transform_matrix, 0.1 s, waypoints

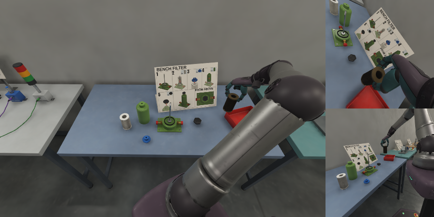R 340 -487 226, -1 0 -100, 98 21 0, 45, tips 15 15 124, 24 75 125, 6 74 125, -10 42 56, -22 42 51. Base. Camera 11 114 743, 60 -32 -73, -47 -88 0
matrix: -0.215 0.977 -0.005 0.340 0.977 0.215 0.004 -0.487 0.005 -0.004 -1.000 0.226; gripper: 0.045; thumb: 0.015 0.015 0.124; index: 0.024 0.075 0.125; middle: 0.006 0.074 0.125; ring: -0.010 0.042 0.056; little: -0.022 0.042 0.051
base: 0.000 0.000 0.000

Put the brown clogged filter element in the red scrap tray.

matrix: -0.129 0.992 0.003 0.295 0.992 0.129 0.001 -0.586 0.001 0.003 -1.000 0.191; gripper: 0.031; thumb: 0.017 0.039 0.120; index: 0.022 0.062 0.123; middle: 0.006 0.062 0.122; little: -0.021 0.042 0.051
base: 0.000 -0.001 0.001
